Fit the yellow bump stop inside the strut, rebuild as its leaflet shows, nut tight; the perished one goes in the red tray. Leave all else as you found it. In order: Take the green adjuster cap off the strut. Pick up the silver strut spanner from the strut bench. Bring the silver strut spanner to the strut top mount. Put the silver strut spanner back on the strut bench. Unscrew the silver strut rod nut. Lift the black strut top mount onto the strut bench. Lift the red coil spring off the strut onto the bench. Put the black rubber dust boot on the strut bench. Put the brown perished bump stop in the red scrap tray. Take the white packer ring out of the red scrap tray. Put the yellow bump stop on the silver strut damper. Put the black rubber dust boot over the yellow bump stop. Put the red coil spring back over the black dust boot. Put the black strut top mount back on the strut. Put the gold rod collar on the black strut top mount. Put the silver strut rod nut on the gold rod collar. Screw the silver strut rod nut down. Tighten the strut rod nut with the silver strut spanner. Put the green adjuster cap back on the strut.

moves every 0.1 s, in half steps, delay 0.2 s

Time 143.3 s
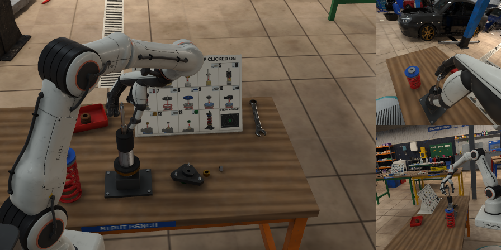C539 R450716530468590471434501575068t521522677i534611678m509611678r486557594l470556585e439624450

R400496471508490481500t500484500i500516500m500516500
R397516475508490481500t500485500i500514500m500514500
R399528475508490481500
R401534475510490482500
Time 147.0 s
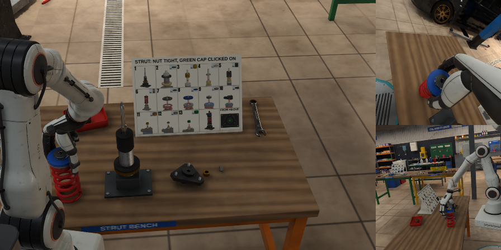C539 R403755518504598482425515565084t521514677i534622678m509617678r486557594l469556584e417617438

Rt500504500i500496500m500495500
Rt500504500i500496500m500500499
Rt500499500i500496500
Ri500496500
Ri500495500
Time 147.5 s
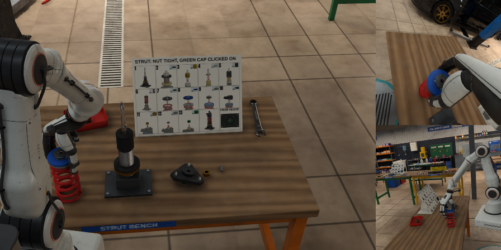C539 R403755518504598482425515565076t521517677i534616678m509613678r486557594l469556584e417617438

Ri500495500m500500501
Rt500506499i500498499m500498500
Rt501518499i499493499m500493499r500500496l501500497
Rt502528496i499488498m500488497l501501496
Rt502528496i499486498m500487497r500500496
Rt502529495i499483498m499485497r500500496l501501496
Rr500500496
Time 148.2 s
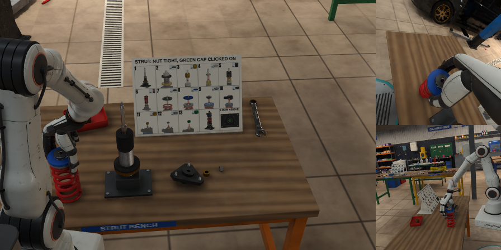C539 R403756518504598482425515565071t522520676i534613678m509613677r486557591l470556582e417617438

Rr500501496l501501497
Rr500501496l500501497
R500494500
R500478500r499501496l500501497
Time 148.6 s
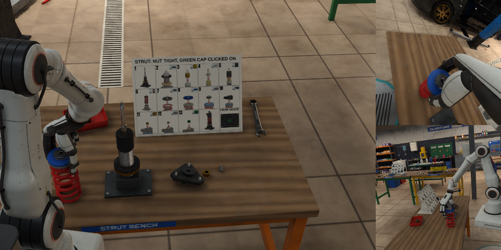C539 R403756518504598482425515565069t522521676i535612678m508612677r486558586l470557578e417617438

R498456500
R500422500t501528496i498484498r499501497l500501497
R500388498
R503374496r500502498
